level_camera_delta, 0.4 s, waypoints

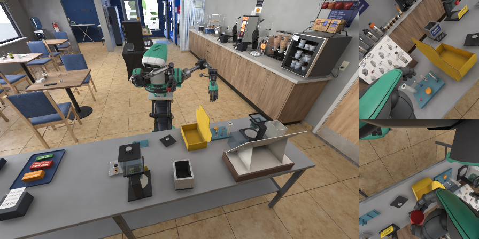R -100 632 1260, -41 42 -81, 71 70 0, 27, tips 15 25 125, 24 65 125, 7 67 125, -10 43 56, -22 42 51. L 270 668 1180, 0 100 0, 0 0 100, 96, tips 15 26 115, 21 -118 116, 4 -119 117, -12 -120 113, -29 -116 93. Base. Camera 963, 0 61 79, 100 1 0

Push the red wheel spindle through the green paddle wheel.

R501500500500500499485t501516496i499493498m499490496r501499501l501499500 L501500500500500501500t500501500r500501500l500501501 B509565514
